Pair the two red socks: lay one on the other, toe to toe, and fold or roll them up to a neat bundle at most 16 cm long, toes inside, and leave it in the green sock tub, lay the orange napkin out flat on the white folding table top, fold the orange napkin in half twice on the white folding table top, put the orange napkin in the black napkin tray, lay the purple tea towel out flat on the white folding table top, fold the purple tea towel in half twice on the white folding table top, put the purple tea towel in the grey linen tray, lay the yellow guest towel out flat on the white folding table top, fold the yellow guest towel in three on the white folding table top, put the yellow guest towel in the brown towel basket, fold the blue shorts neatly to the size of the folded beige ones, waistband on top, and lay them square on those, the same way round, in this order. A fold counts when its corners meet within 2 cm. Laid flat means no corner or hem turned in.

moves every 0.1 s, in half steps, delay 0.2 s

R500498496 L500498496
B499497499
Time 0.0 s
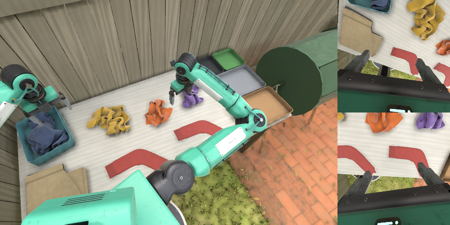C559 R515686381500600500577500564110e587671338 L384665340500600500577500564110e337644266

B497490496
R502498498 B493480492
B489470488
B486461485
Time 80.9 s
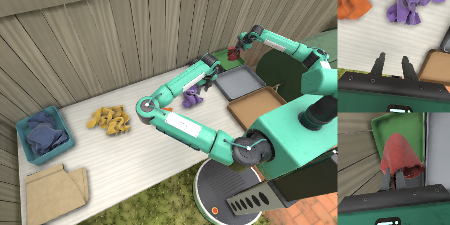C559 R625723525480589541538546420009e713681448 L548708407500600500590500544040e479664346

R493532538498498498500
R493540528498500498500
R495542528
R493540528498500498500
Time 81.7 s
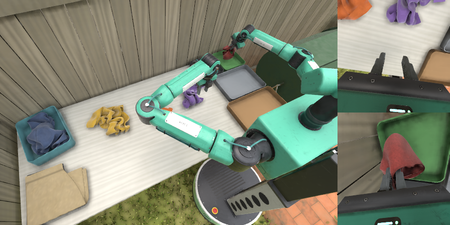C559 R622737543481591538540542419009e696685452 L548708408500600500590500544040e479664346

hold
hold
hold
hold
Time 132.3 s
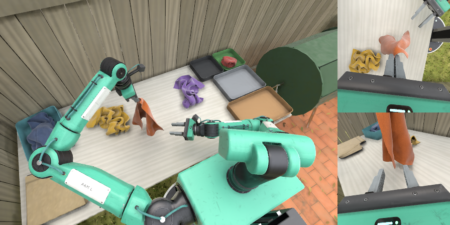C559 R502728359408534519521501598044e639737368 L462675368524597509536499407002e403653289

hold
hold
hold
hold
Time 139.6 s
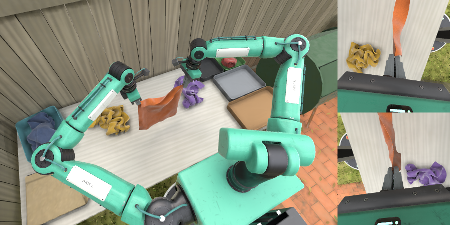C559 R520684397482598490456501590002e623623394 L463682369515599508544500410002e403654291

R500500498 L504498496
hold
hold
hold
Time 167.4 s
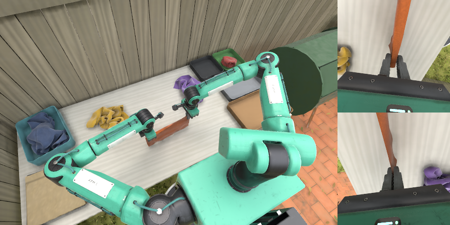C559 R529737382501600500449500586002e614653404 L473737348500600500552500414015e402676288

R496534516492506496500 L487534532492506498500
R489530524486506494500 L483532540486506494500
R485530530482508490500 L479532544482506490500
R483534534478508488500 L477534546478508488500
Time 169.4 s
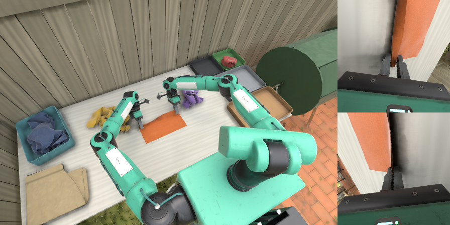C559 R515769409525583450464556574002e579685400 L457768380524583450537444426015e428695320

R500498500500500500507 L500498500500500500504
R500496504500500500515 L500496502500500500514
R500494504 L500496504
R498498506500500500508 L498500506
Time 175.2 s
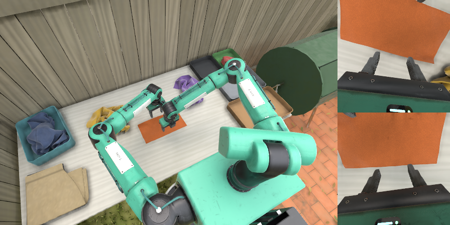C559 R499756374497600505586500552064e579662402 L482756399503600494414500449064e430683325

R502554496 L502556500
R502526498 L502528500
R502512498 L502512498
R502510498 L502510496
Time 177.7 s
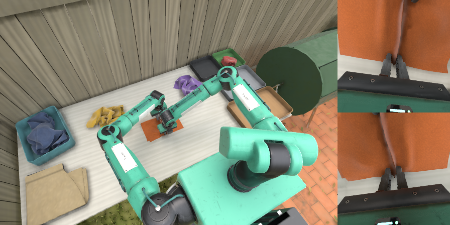C559 R497770372497600506590500544005e575671400 L485770399503600494410500456005e435691327

hold
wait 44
R502496498 L500492498
R502488498 L500486498
R500482500500500500495 L500480498
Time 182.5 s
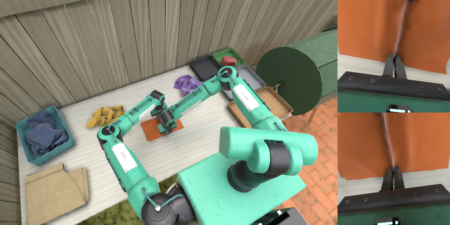C559 R497770372497600506590500544004e575671400 L485770399503600494410500456005e435691327

R500476500 L500476498
R500464498 L502462500e498478506
R500450498 L502448502
R502442500e508464502 L502438500e498484504
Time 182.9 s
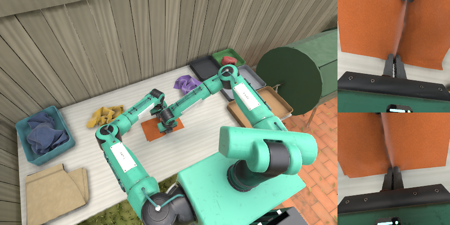C559 R497766372497600506590500544002e575670401 L484766399503600494410500456005e434690326

R502440498e508462502 L500440496e494472502
R502440496e510464502 L500442496
R502442496e508468500 L500440498
R502440498 L502442498
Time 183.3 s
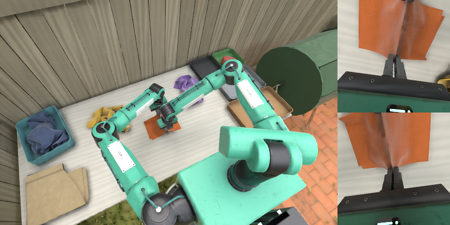C559 R497754372497600506590500544002e577662401 L484754400503600494410500456005e432684326

R502440498 L500442498
R502440500 L500442498
R502446500 L500446498e500470504
R502466500 L502466498
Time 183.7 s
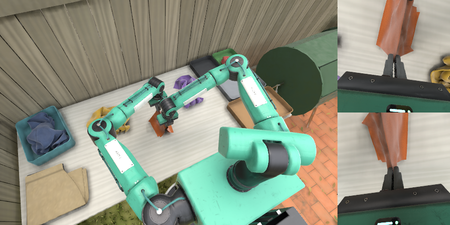C559 R498742372497600506590500544002e580655401 L484742400503600494410500456005e430677326

L502486498
R500500498
hold
R500498498 L500498498
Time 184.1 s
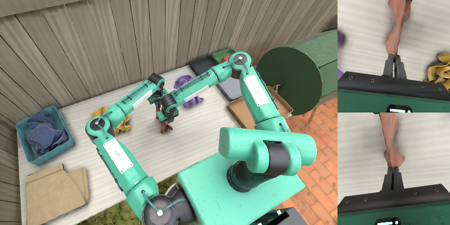C559 R498736372497600506590500544002e581651401 L484736399503600494410500456005e430673327

hold
L500498498
R500500500 L500500500
hold
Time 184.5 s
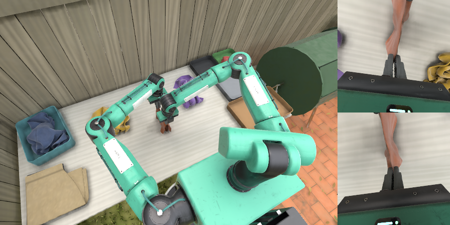C559 R498736372497600506590500544002e581651401 L484736400503600494410500456005e430673327

hold
hold
hold
hold
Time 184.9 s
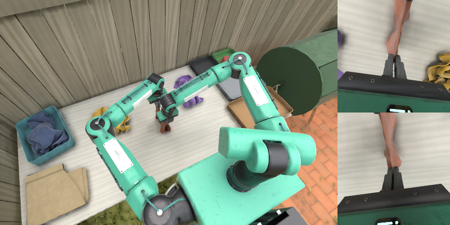C559 R497736373497600506590500544002e581651401 L484736400503600494410500456005e430673327

hold
hold
hold
R520496496 L520496494
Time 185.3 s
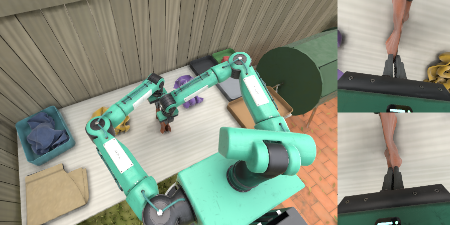C559 R497736373497600506590500544002e581651401 L484736400503600494410500456005e430673327

R538492493 L540492491
R548490491e536488507 L550490489
R548492491 L548490489
R546494491 L546494489
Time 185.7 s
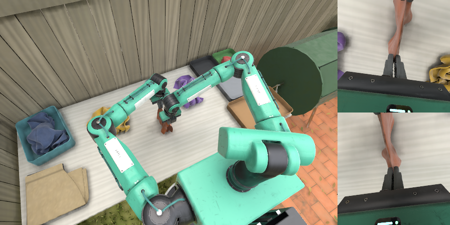C559 R502736372497600506590500544002e584650402 L489735399503600494410500456005e431673328

R544498487 L542498489
R528506483 L526506487
R506520478 L506518480
R485526476504500492500 L485524476504498492500
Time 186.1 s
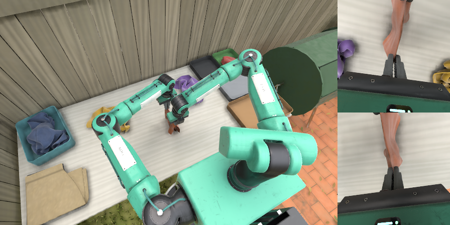C559 R512735370497600506590500544002e592648403 L499735397503600494410500456005e435673331

R472528477508502486500 L473526475506498486500
R463530475510502482500 L463530475508498480500
R461534475510502480500e401512472 L461534475510498478500
R458536477510502478500 L458536477510498478500e447534439
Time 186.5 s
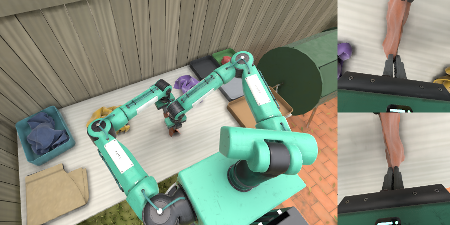C559 R508741366504599509590493543002e584651402 L495740393509600497411507455005e430677326

R456540477510502478500 L456540477510498480500
R454546477510502480500 L454548477510498480500
R454550477510500480500 L456552477510498478500
R456548481510500480500 L458552477510500478500
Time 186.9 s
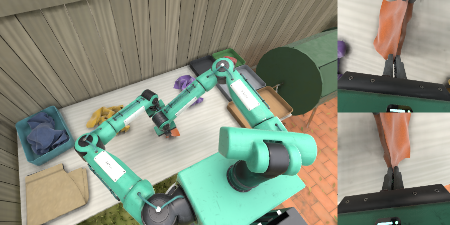C559 R499750361520597516588475540002e563654395 L486749388525597505414524455005e418684313

R456550481510502480500 L460552477510498480500
R462546479510502482500 L464544477510498482500
R466538479508500486500e447566453 L468534479508498484500
R474526483506500490500e471558467 L474524483506500488500
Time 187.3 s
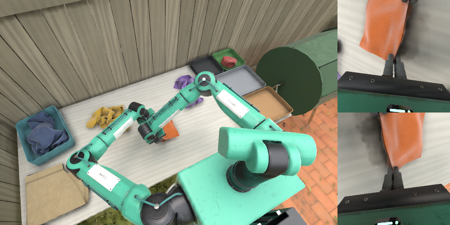C559 R489761357535591523583459537002e544664384 L477761383539591512420541456005e411694298

R484520490504500494500 L482518488504500492500
R486514492 L486514492
R488512492502500498500e484528482 L488514492502498498500
R494508494e490524488 L492508494
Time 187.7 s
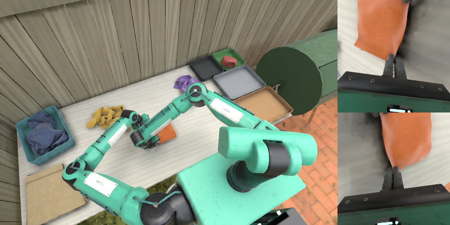C559 R484767354541587527580452535002e535675376 L471766380547587516423549458005e408698289

Re496514494
R502496500
R504498500500500500500 L502498500
R502498500
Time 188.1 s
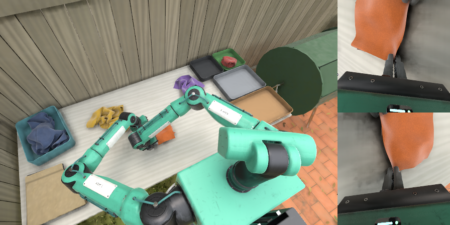C559 R482768353542587527580451535002e534678374 L469768379547587517424550458005e407700286

R500498498500500500514 L502498500500500500505
R500498498500500500507 L500496498
R498498498500500500512 L498496498500502500508
R498496496 L498496498
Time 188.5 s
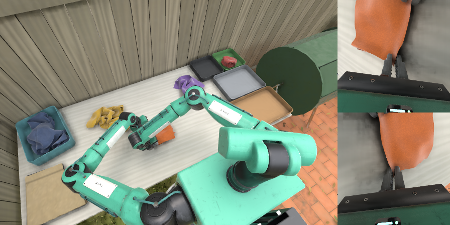C559 R482768353542587527580451535015e534678374 L469768379547587517424550458009e407700286

R498494494500500500512 L498496498500500500509
R498494496 L498496496
R496492496 L496494496
R490480492500500504500 L490482494498500504500
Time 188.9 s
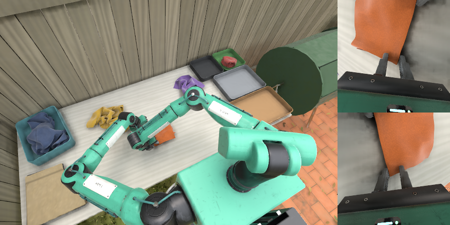C559 R481768352542587527580450535026e533678373 L468767379547586517424550458026e407699286

R482468488498500508504 L484468492496500508504
R480462488496498508500 L482460492496500508500
R482460490496498510504 L480458492496500510503e490468502
R494456496494500514500 L472448495492496516500e490456510
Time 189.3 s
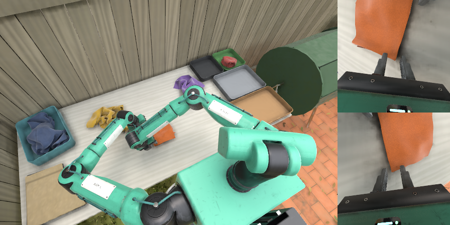C559 R478763350539588526581454535030e533676373 L465763378544588515422546457030e406697285

R508448504490500520503 L466438499488490522503
R518446508488498522500 L466434499485488524500
R518444510489498524503 L466432499485486524504
R514446508490498522500e555468545 L464432499485486524500
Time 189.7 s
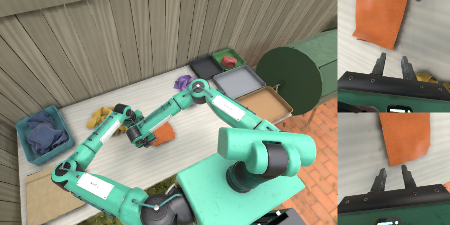C559 R477753350528594521585465539037e537670378 L458752377533594511420534451036e403688286

R512450508490498520500e551472537 L466436501486488522500e502472516
R508468504492500512500 L478458502490492516500e505468524
hold
R502498498500500500500
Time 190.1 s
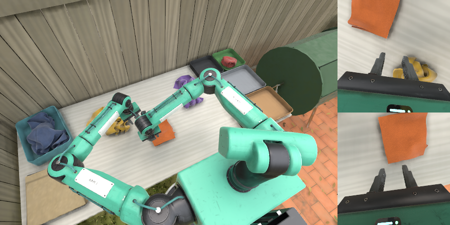C559 R479743352513598514589482542040e549663388 L451738377517599504421516441040e403679290

hold
hold
R502498500
L506498500
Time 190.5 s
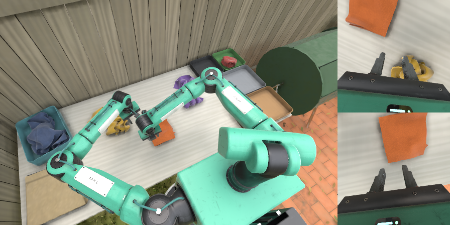C559 R479742352513598514589482542040e550663389 L450738377515599503421514440040e403676291

L506498500
hold
L504498500
hold
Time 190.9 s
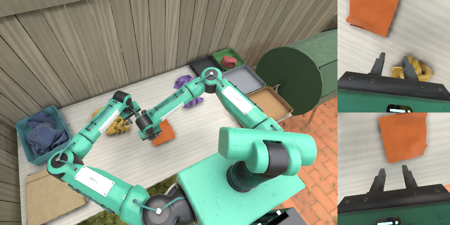C559 R479742352513598514589482542040e550663389 L451738377515599503421514440040e403676292

hold
R514498502502488498500 L496488488496488496500
R524498505504476496500 L491480476490476492504
R528498505504470496500 L489476470488472490500
R526496503504470496503 L491476470488472490500
R526496503504470494500 L491474472488472492500
